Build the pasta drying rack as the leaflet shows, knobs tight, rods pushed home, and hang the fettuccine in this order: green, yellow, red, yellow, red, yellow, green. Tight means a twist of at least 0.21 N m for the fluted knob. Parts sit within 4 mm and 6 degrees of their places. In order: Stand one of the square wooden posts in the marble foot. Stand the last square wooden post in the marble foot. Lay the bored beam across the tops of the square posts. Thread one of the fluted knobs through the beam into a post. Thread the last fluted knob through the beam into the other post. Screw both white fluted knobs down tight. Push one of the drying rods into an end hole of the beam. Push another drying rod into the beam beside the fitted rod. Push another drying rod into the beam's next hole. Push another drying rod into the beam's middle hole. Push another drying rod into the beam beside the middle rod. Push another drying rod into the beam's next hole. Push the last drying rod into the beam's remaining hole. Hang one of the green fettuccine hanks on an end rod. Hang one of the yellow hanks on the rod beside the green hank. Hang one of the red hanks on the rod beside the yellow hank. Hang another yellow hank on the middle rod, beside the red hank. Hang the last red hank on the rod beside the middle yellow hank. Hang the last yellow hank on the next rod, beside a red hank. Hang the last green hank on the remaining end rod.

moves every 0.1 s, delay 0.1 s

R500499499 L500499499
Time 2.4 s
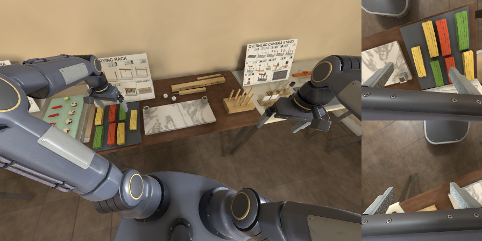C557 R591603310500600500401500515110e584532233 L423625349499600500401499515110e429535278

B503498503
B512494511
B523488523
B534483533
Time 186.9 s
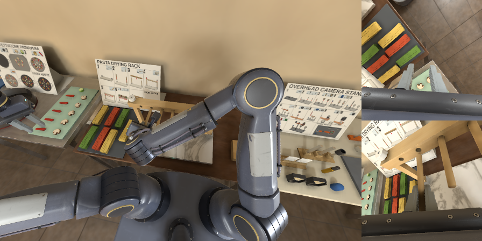C557 R465624327478564574587547485011e545551302 L367609311500600499421499439030e389571239

R504498507501499500500
R504499509
R503499508
R502499507
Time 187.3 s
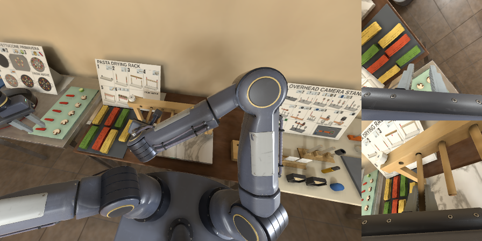C557 R466624329478563574587547486011e547551302 L367609311500600499421499439030e389571239

R502499506
R502500504
hold
R501499499
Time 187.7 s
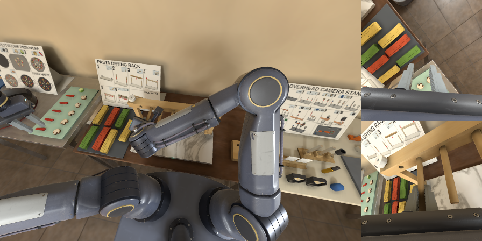C557 R466624332477563574587547486011e548551303 L367609311500600499421499439030e389571239

hold
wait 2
R502499505
R503499512
R504499513
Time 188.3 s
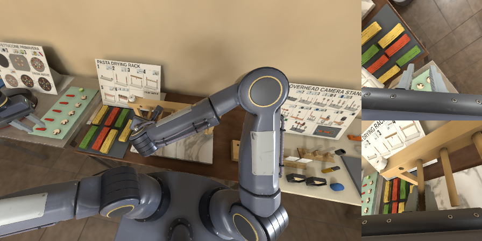C557 R467624334478563574587547486011e548552303 L367609311500600499421499439030e389571240

R503499510
R503499507
R502499505500500500519
hold
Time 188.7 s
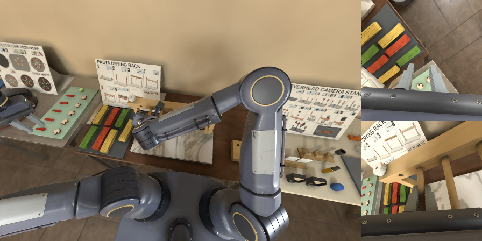C557 R467624338477563574587547486011e550552304 L367609311500600499421499439030e389571240

hold
R502500501
hold
hold
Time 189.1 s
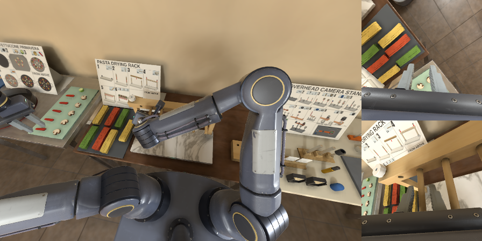C557 R468624339478563574587547486030e551552304 L367609311500600499421499439030e389571239

hold
hold
R503493492e503499498
R505487484500500501505e506494494
R508481477500501501500e507488488
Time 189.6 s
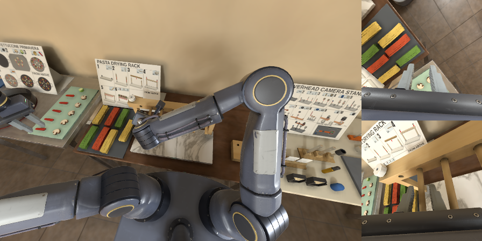C557 R468622337477563574587547486030e551552304 L367609311500600499421499439030e389570239

R510477472499503502500e508484484
R517473468495509506497e513483480
R525469467492516510500e520481476
R534470472491521513500e526482474
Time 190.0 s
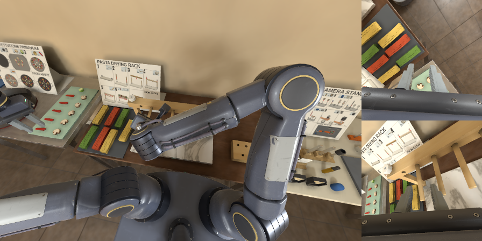C557 R474612325480565573582552476035e556545297 L367609311500600499421499439030e389570240

R540471477490525515500e532483472
R543476484490527515500e533486472
R544480489491528515500e532488471
R542484493492528515500
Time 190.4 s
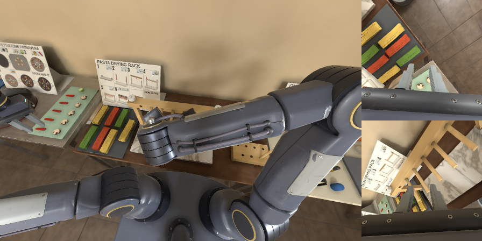C557 R490601316491572569554561443032e569538285 L367609311500600499421499439030e389570240

R542485495492529515500
R540487496493529513500
R540489497495530513500
R540493497496530512500
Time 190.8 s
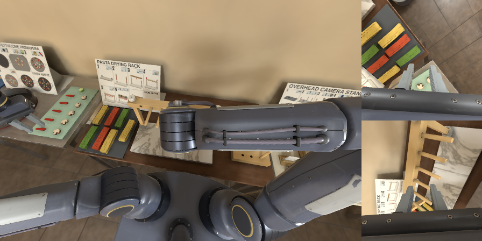C557 R506595314501578563517562423032e581534271 L367609311500600499421499439030e388571240

R539497497496530511500
R539500498497531511500
R538502498499531510500
R537505497500531509500
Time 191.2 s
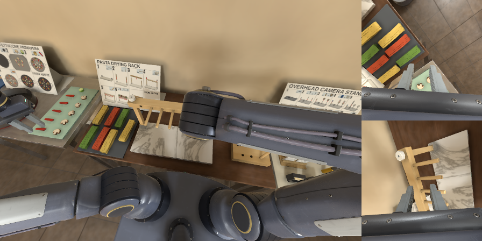C557 R524594314516583554464555425032e587533256 L367609311500600499421499439030e388571240

R536508497500531509500
R536512497501531509500
R534513497502531507500
R533515497503532506500
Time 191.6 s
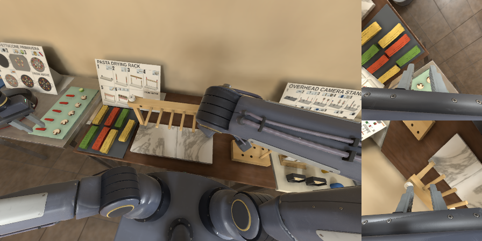C557 R539598313527585544428549451032e588532246 L367609311500600499421499439030e388571240

R531517497504532506500
R531518497505531505500
R530519497506531504500
R529520497506531503500
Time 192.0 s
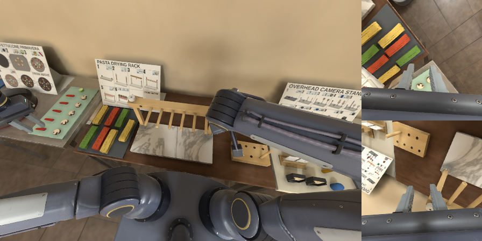C557 R553606312539586534410543494032e588532245 L367609311500600499421499439030e388571240

R529521498507532502500
R529523497508532502500
R528524497509531501500
R529525496510531500500e506505520
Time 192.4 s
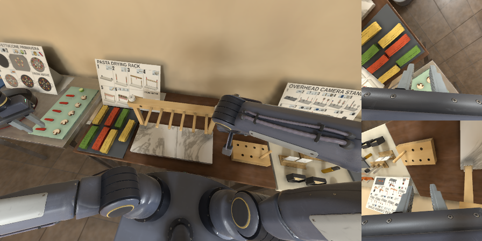C557 R565615311550584522417538541032e589533250 L367609311500600499421499439030e388571240

R529524496510530499500
R530525496511530498500
R531526496512530497500
R532528496512529496500
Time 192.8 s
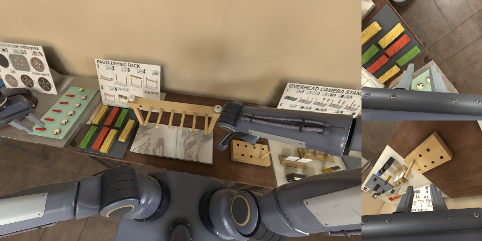C557 R578626310559580510445530578032e591535259 L367609311500600499421499439030e388571240

R533530495513529495500
R534531495514528494500
R536533495514527494500
R537533494513524494500
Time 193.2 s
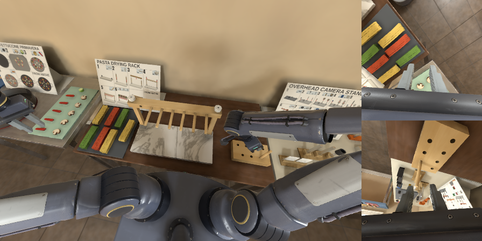C557 R592640308566575498486515598032e594539271 L367609311500600499421499439030e388571240

R535532494511521494500
R526524495508514496500e512516518
R517515497505508497500
R508507498
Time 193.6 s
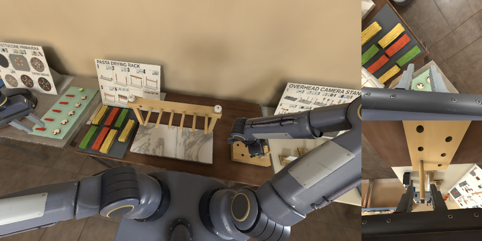C557 R605652306570571489514501599032e598546281 L367609311500600499421499439030e388571239

R502502499
hold
hold
R506506499
R512512498
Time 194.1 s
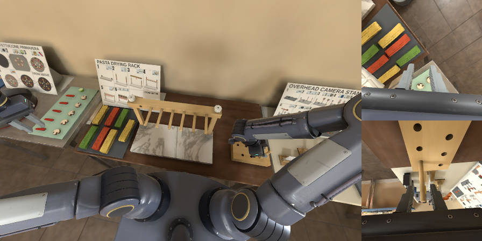C557 R606653306571570489515500599032e599548283 L367609311500600499421499439030e388571240

R516517497501500501500
R517518496
R515515496
R511510498
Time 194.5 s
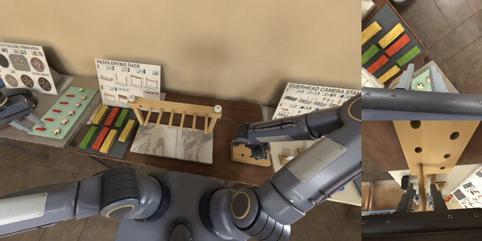C557 R612660305570571489515500599032e602551285 L367609311500600499421499439030e388571240

R505505499
hold
hold
R501499499500500500468
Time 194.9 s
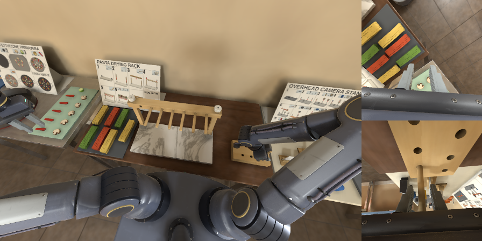C557 R615663305570571490515500599032e604553286 L367609311500600499421499439030e388571240

hold
hold
hold
hold
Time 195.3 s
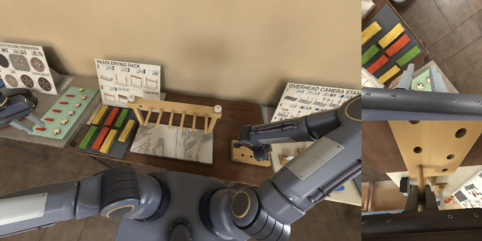C557 R615662305570571489515500599011e604553286 L367609311500600499421499439030e388571240

hold
R500499499
R500494499
R500488499
R501483498
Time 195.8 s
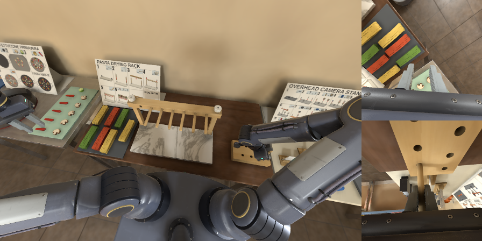C557 R615661305570571489515500599011e604552285 L367609311500600499421499439030e388571240

R501481499
R501483499
R501488499
R501494499
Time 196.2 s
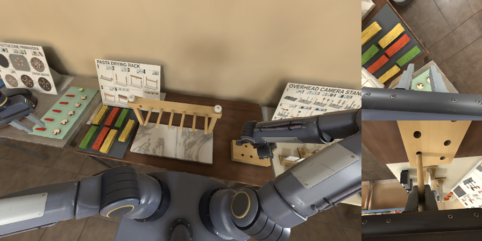C557 R615654305570571490515500599011e602547278 L367609311500600499421499439030e388571240

hold
R500500500
hold
hold
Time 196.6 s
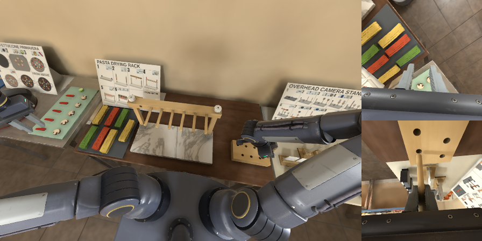C557 R615653305570571489515500599011e601546277 L367609311500600499421499439030e388571240

hold
R501490499499497501500
R500478499497494502500
R496464499495490503500
R491455500492486504500
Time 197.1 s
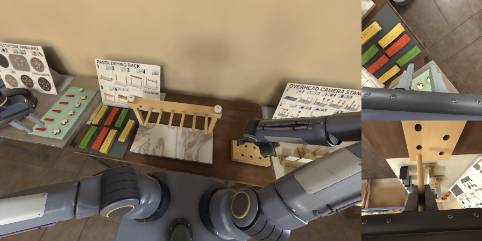C557 R615648305569571491511502599011e599543272 L367609311500600499421499439030e388571240

R484451501490482505500
R476452503489479506500
R467460504489477506500
R459467505488475505500
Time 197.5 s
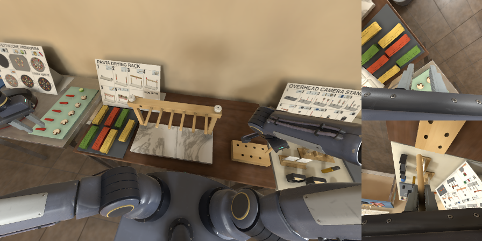C557 R609630306566575498488513598011e591534250 L367609311500600499421499439030e388571240

R453475505487473505500
R449482505487471504500
R449488504488470503500
R449491504489469503500
